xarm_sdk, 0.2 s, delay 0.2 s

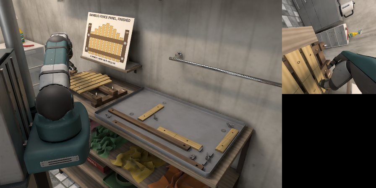R 85 806 113, 44 22 -87, -57 82 -8, 27, tips 16 17 125, 15 75 125, 7 43 73. Base. Camera 165 -665 650, 23 86 -46, 97 -26 0
arm.set_servo_cartesian([84.7, 806.4, 112.6, -174.7, 29.2, -142.5])
arm.set_gripper_position(239)
arm.move_thumb(15.7, 17.3, 124.6)
arm.move_index(15.1, 75.2, 125.4)
arm.move_middle(6.7, 43.4, 73.4)
base.move(0.0, 0.0, 0.0)

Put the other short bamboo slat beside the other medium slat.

arm.set_servo_cartesian([84.4, 801.6, 122.5, -174.6, 28.9, -142.3])
arm.set_gripper_position(235)
arm.move_thumb(15.4, 17.5, 124.5)
arm.move_index(15.3, 75.1, 125.4)
arm.move_middle(6.7, 43.6, 73.0)
